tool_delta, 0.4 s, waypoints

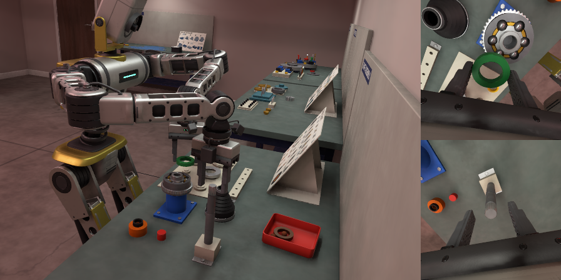R 34 414 776, 0 100 0, 87 0 -49, 56. L -50 459 1029, 0 100 0, -100 0 0, 59. Base. Camera 632, 2 35 94, 100 -7 0

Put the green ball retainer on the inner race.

R500500500 L543521502500500500490 B500500500
